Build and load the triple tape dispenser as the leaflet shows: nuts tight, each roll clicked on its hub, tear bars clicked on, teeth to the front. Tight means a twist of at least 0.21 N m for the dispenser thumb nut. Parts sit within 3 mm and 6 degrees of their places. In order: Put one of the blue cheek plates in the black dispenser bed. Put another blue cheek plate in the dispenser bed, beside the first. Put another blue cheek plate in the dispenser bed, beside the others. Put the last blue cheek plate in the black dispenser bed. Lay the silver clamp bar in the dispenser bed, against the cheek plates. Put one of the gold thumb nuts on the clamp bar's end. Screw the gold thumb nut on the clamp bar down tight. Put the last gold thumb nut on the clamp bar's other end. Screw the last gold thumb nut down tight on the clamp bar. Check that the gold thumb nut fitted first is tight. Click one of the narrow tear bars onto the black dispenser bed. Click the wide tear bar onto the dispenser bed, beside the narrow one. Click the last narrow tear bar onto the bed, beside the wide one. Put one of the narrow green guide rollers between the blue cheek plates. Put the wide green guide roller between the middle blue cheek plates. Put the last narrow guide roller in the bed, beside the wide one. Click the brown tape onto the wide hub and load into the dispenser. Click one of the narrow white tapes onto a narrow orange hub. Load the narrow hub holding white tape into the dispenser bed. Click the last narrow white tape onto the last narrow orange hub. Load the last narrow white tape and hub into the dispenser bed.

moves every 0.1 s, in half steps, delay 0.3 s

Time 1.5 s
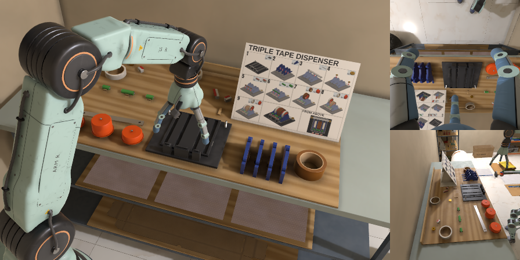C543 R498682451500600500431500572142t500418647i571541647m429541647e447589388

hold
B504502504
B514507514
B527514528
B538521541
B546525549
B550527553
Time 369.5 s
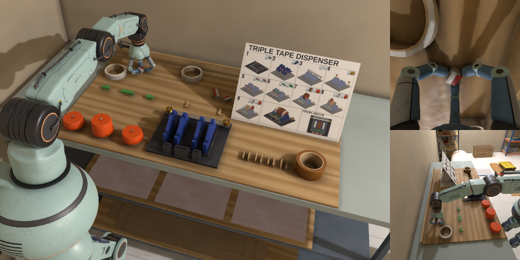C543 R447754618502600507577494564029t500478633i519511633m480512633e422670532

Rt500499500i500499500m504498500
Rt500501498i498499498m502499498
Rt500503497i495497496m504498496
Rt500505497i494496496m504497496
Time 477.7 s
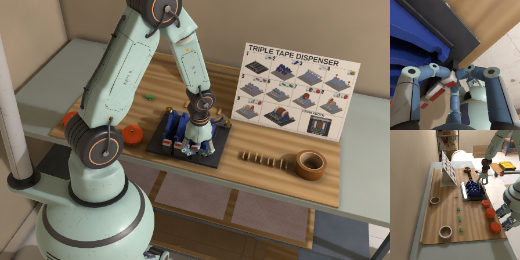C543 R510741478500600501492501400014t500480632i510503630m488506631e479598464

R501508498
Ri498498500
R498508499502500501500
hold
hold
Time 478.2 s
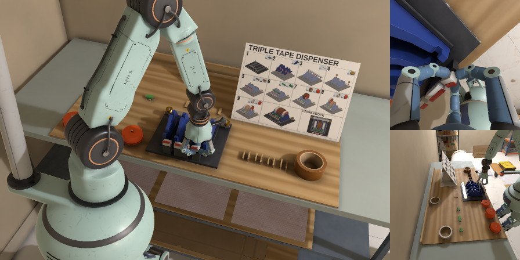C543 R510741478500600501492501400014t500480632i510503630m488506631e479598464

R500506500499500502500
hold
hold
Ri498499501
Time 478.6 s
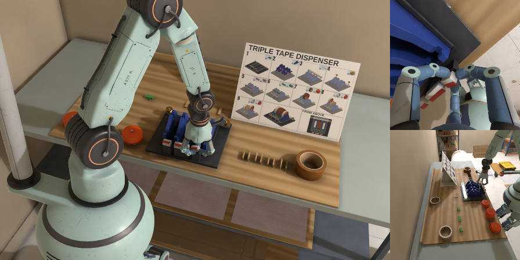C543 R510741478499600502492502400014t500480631i510503630m488506631e479598463

hold
hold
R498504499
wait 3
R500502500
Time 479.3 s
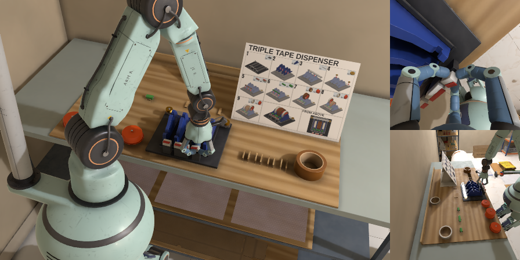C543 R510741478499600502492502400014t500480632i511504631m488506631e479598463

R497502501
R500500500t500511493m506490494
R503500499
R501500498
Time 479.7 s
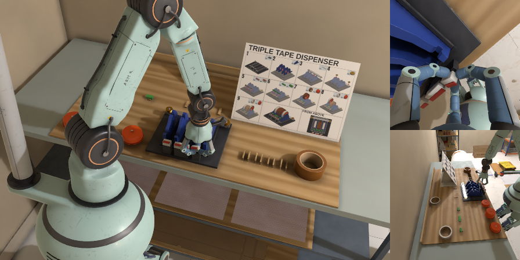C543 R510741478499600502492502400014t500480632i511504631m488506631e479598463

R499498497
R499500497
R499504497
R499506497
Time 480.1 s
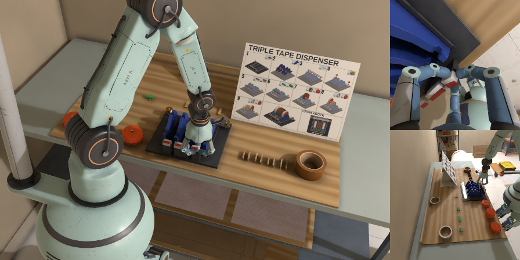C543 R510740478499600502492502400014t500481632i511504632m488506632e479598463

hold
R500506500
hold
hold
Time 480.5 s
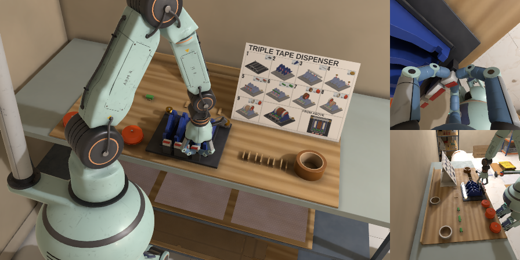C543 R510741478499600502492502400014t500480631i511504632m488506632e479598463

hold
hold
R498502499
R496502499
R497502497
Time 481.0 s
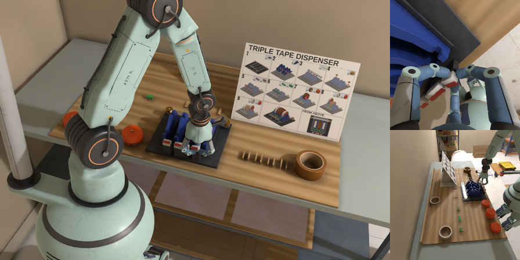C543 R510741478499600502492502400014t500481631i511504632m488506631e479598463

R496500499
R496500501
R497502501
hold
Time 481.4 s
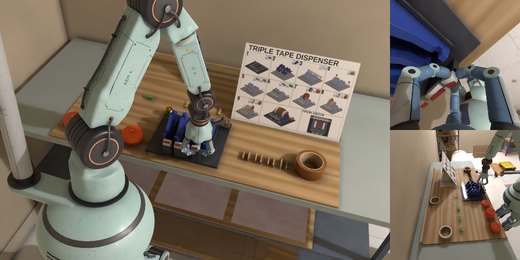C543 R510740478499600502492502400014t500481631i511504632m488506632e479598463

R500504500
R500506500
hold
R502504501
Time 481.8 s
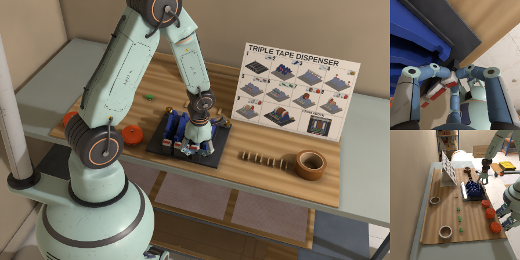C543 R510741479499600502492502400014t500481631i511504632m488506632e479598463

R502502501
R504500501t500510495i498500500m507490493
hold
R506500502
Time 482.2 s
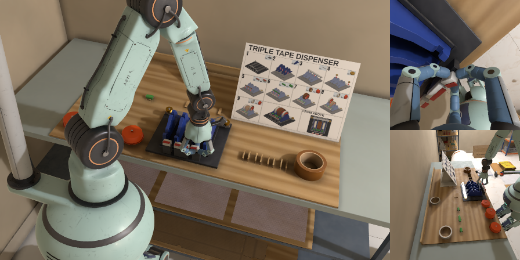C543 R510741479499600502492502400014t500481631i510504631m488506632e479598463

R508500503
R506502502t500510493m508490492
R502504501
R500504500
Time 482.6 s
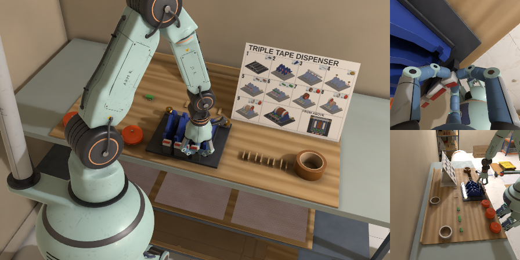C543 R510740479499600502492502400014t500482632i510505632m487507632e479598463

R500506500t500508494
hold
R502506501
R504504499
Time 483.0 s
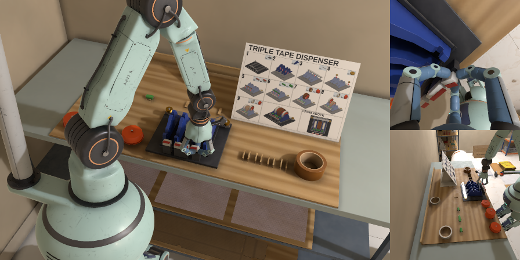C543 R510741479499600502492502400013t500482631i510505632m487507632e479598463

R505502498
R502502501
R502504501
R502506501
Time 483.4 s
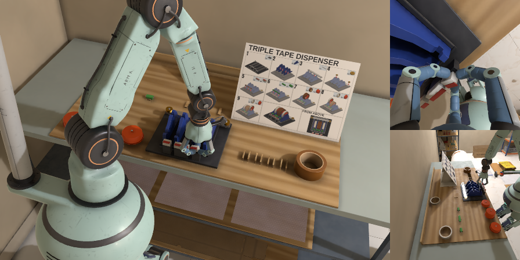C543 R510741479499600502492502400014t500481631i510505632m487507632e480598463

R500506500
R500506500
R503504499
R503502497
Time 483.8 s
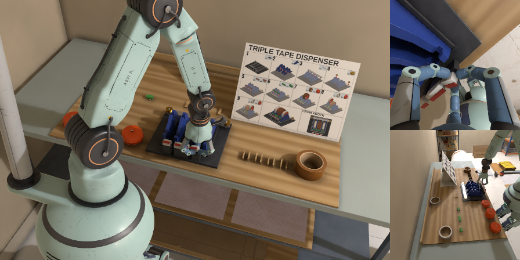C543 R510741479499600502492502400014t500481631i510505632m487507631e480598463

R503504499
R500504500
R500506500
hold
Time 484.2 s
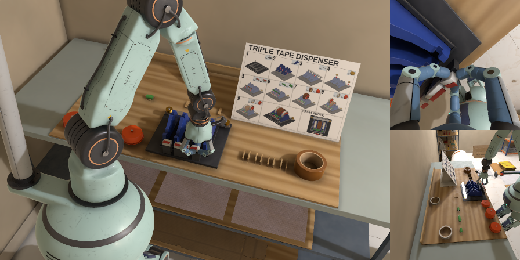C543 R510741479499600502492502400014t500481631i510505632m487506631e480598463

hold
R501504496
hold
R500504500t500509496m509490492
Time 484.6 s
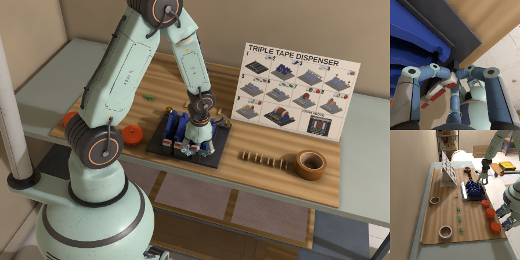C543 R510741479499600502492502400014t500481631i510505632m487507631e480598463

hold
hold
R500506500
R501506498
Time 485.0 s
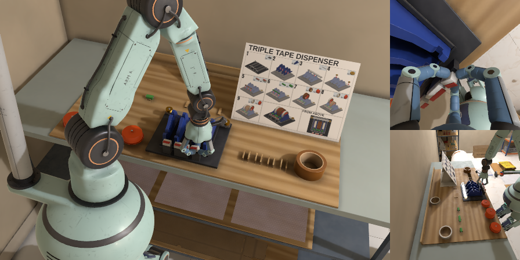C543 R510741479499600502492502400014t500481631i510504632m487506631e479598463

R501502496
R501502498
R498504499
hold
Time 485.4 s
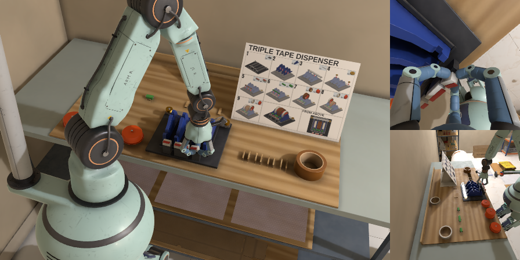C543 R510741478499600502492502400013t500482631i510504632m488506631e480598463

R500506500
hold
R499504497
R498502499t500507497i497500499
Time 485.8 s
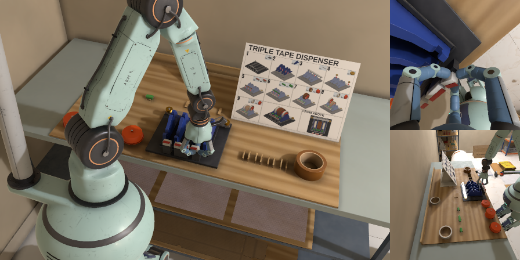C543 R510741478499600502492502400013t500482630i510505632m488506631e480598463

hold
R500504500
R500506500
hold
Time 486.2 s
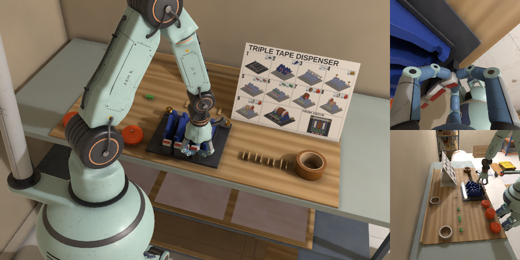C543 R510741478499600502492502400013t500482630i510505632m488506631e479598463

R498508499
hold
R498508499
R500510500
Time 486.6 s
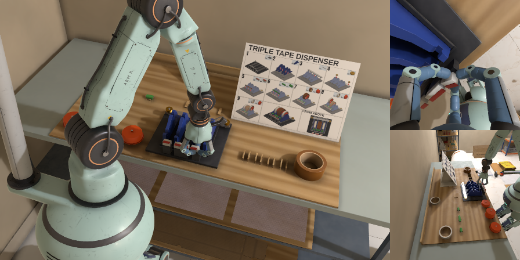C543 R510741478499600502492502400013t500482630i510505632m488506631e480598463

R500508500501498503500
hold
hold
hold
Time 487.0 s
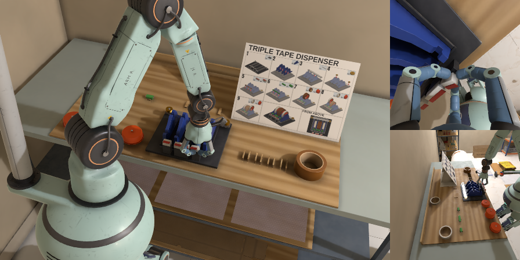C543 R510741479499600503492502400012t500482630i510505631m489506630e480598464

hold
R498506499
Rt500506499i497499499m507491494
hold
hold
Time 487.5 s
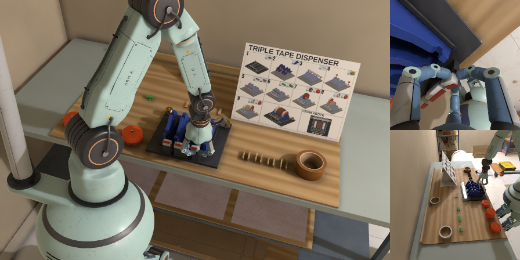C543 R510741479498600503493503400012t500482630i510505631m489506630e480598463

hold
R498504499
hold
R498506499
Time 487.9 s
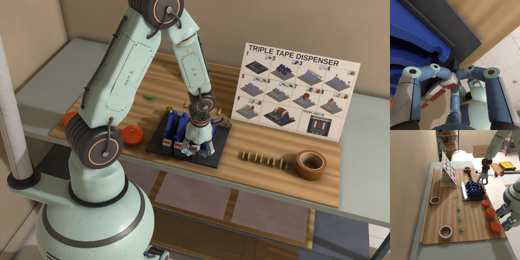C543 R510741479498600503493503400012t500482630i510505631m489506630e480598463

hold
R500500500
hold
Rt500508496i497499498
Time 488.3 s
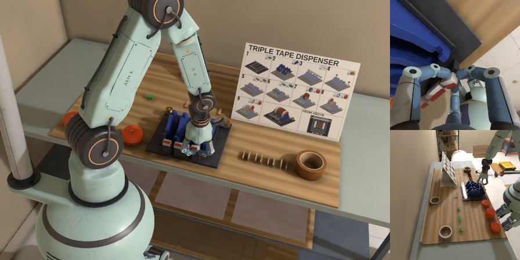C543 R510741479498600503493503400012t500482631i510505631m489506631e480598463

hold
hold
Rt500506497
R500502500500498500500
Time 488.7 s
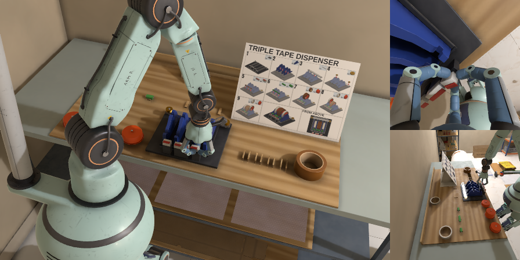C543 R510741479498600503493503400012t500482631i509505631m488506631e480598463

R500502500499494502500
R502502501499492504500
R502502501499490504500
R504502501499490504500
R504502501499490504500
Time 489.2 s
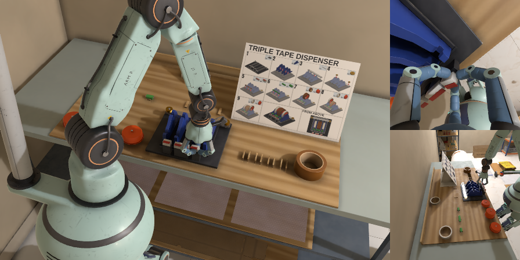C543 R510741479497600503495503400012t500482631i509505631m488506631e480598463

R504502499499490504500t500507496i498498499
R504502499499490504500
R504502501498490506500
R504504501498492506500
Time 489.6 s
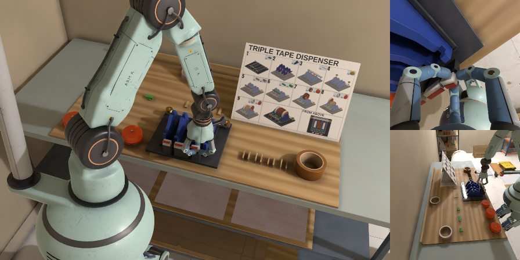C543 R510741479494600502502502400012t500482631i509505631m488506631e481599464

R504504499502496507500
R503504499503500510500
R503504499502500511500
R503504499502500511500
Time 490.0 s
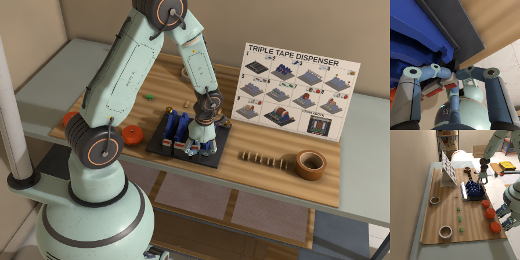C543 R511741479490600500509501400012t500482631i509505631m488506631e482600464

R503504499502500511500
R503504499503500510500
R502506501504500508500
R502506501502500507500
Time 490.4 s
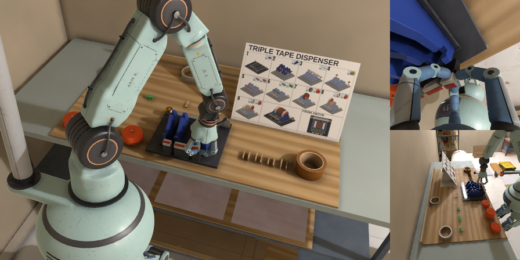C543 R510741479483598502509504400012t500482631i509505631m488506631e485601463

hold
hold
hold
hold
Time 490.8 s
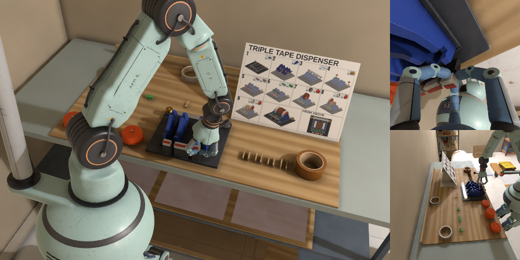C543 R510741479477597504509506401012t500482631i509505631m488506631e488603463

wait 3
R502504501
R502502501
hold
R502502501
R502500501
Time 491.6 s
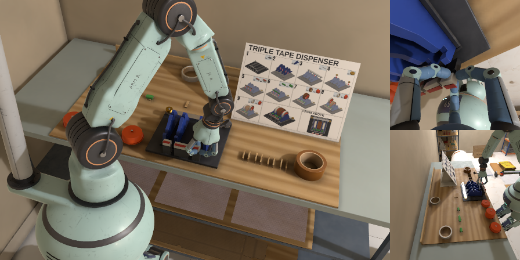C543 R510741479476597504509506401012t500482631i509505631m488506631e488603463

hold
hold
R500502500500498500500t500506497i500499500m507493494
Rt500507497i499498499m508492493
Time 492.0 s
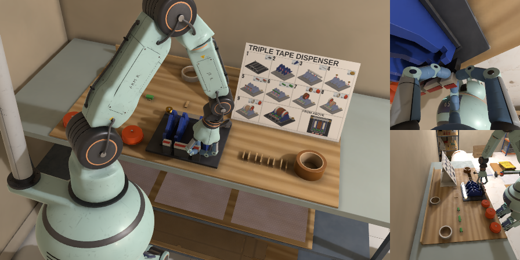C543 R511741479476597504509506401012t500482631i509505631m488506631e488603463

R502500501500498500500
R503500499500496500500
hold
R500500500500498500500t500505497i501500501m506494496
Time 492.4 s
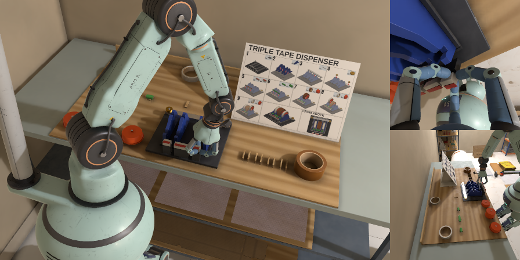C543 R511741479476597504510506401012t500482631i509505631m488506631e488603463

R500500500500498500500
R500502500500498500500
R500502500500498500500
hold
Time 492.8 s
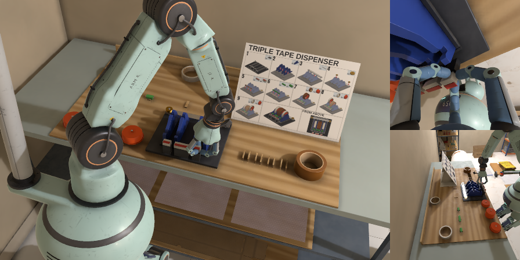C543 R511741479476597503512506401012t500482632i510505631m488506631e488603463

hold
hold
R500502500
hold
hold
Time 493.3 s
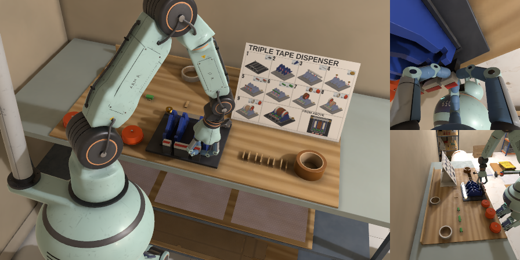C543 R511741479476597503513506401013t500482632i511505632m489506631e488603463

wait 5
R500502500501502498500t500506497i499500499
R498502499501504496500
R498502499501504496500
R500502500501504498500
R501502498503504499500t500506496m506492494
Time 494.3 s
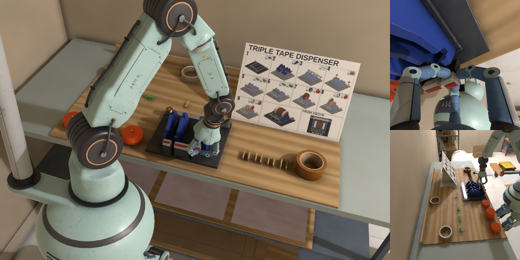C543 R511742479477597503512506401013t500482632i510505632m489506631e488603463

Rm505493495
R498500499501502498500m506493495
R498502499t500507496i499499500m507492494
Rt500506497i500500501m506493495
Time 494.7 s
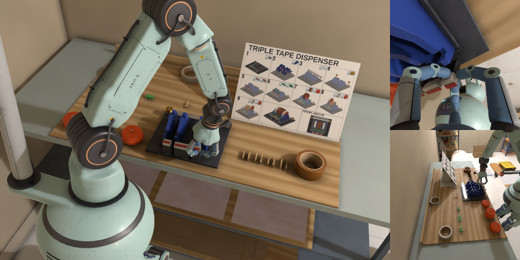C543 R511742479479598505509507401012t500482632i510505631m489506631e488602463

R500502500t500507496i498500500m507492494
Ri497499499m507491493
Rt500508495m508491493
hold
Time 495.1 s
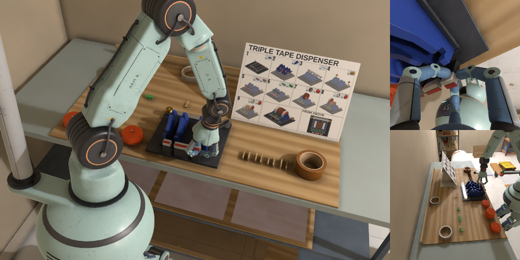C543 R511742479480598506508507401012t500482631i510505631m489506631e487602463

hold
hold
R498504499
hold
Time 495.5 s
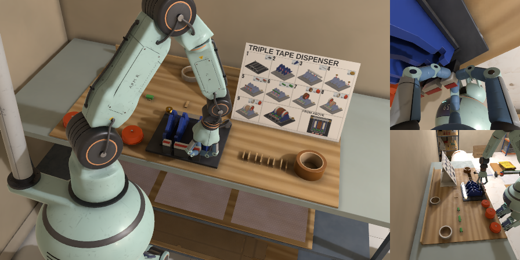C543 R511742479480598506509507401012t500482631i509505630m489506631e488602463

R498502499t500507496i499500500m508490492
hold
hold
Ri499500501m507491493
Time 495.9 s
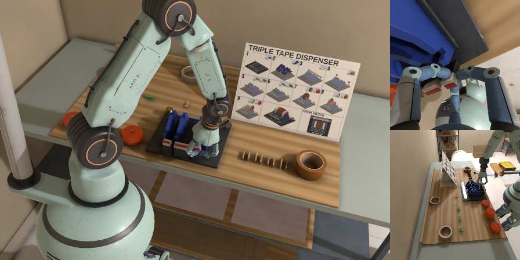C543 R511742479480598506508508401012t500482631i509505630m489506631e488602463

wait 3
R500504500
R499506502
hold
R498508499
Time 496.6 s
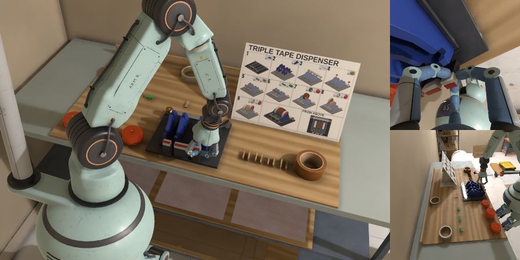C543 R511742479480598506508507401012t500482631i510505630m489506631e488602463

hold
Ri501500503
hold
hold
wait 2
